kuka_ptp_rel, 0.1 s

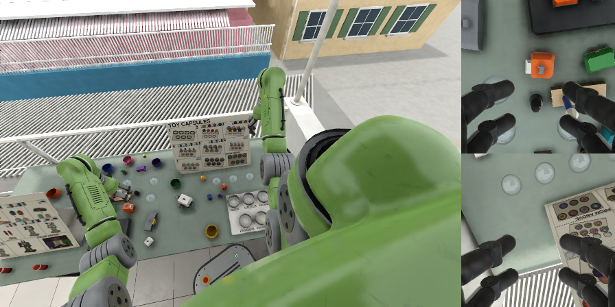R joints 33 -2 76 42 109 160 26, 462 -448 276, 0 0 -100, 65 76 0, 40, tips 19 -28 146, 18 28 146, -18 28 146, -18 -28 146. L joints 3 29 5 72 131 134 4, 591 221 132, 0 -1 -100, 55 84 0, 45, tips 18 30 147, 18 -30 146, -18 -30 147, -18 30 147. Torso joints 835. Base. Camera 94 -40 851, 48 -32 -82, -55 -84 0

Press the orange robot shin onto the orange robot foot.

R: GRIP(40.4)
L: PTP_REL {A1 -0.01, A2 0.15, A3 -0.64, A4 -0.45, A5 1.11, A6 -1.65, A7 1.11}
L: GRIP(49.5)
L: SET_thumb({thumb_x 0.0, thumb_y 2.5, thumb_z 0.0})
L: SET_index({index_x 0.0, index_y -2.9, index_z 0.0})
L: SET_middle({middle_x 0.0, middle_y -2.6, middle_z 0.0})
L: SET_ring({ring_x 0.0, ring_y 2.6, ring_z 0.0})
